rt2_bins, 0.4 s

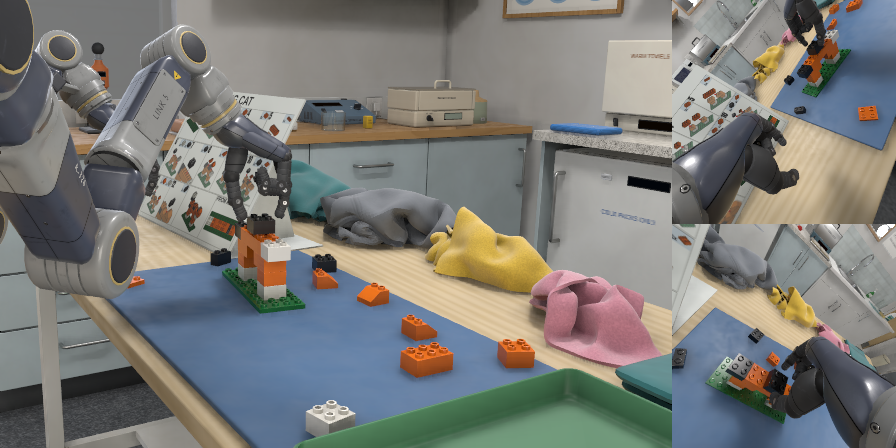R 484 120 126, 1 -1 -100, 99 -13 1, 24, tips 15 20 124, 15 74 126, 6 43 73, -10 40 65, -21 40 59. L 378 391 122, 0 -1 -100, -86 51 -1, 25, tips 15 -19 124, 15 -75 125, 6 -44 74, -10 -40 66, -21 -39 59. Base. Camera 44 -829 338, 50 84 -22, 86 -51 2

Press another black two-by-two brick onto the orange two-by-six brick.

0 114 129 138 130 130 128 191 128 128 128 128 128 128 128 128 128 128 128 128 128 128 128 128 128 128 128 128 128 188 128 128 128 128 128 128 128 128 128 128 128 128 128 128 128 128 128 128
